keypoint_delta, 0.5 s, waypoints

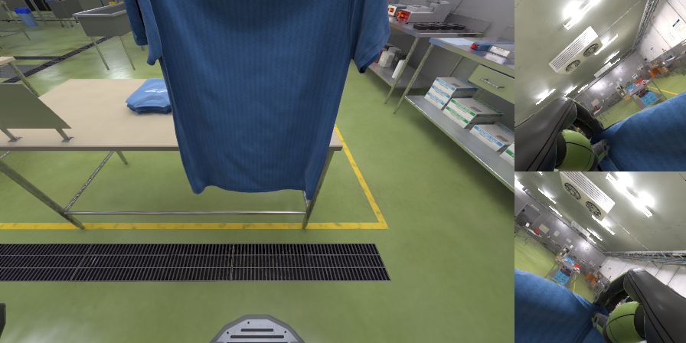R 181 -45 498, -1 71 71, 0 -71 71, 0, tips 16 46 121, 23 59 126, 4 58 125, -13 52 122, -28 54 110. L -205 -44 496, 0 71 70, 0 70 -71, 0, tips 17 -46 121, 20 -62 126, 5 -57 125, -12 -53 122, -28 -56 109. Base. Head 0 46. Camera 1333, 0 72 70, 100 0 0

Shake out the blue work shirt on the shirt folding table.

R500600462500503497500497503t503522488i497481492m500493497r500501500l500500500 L500599461500498502500498502t502479489i501519493m500506497r500499500l500499500 B500500500 E500500
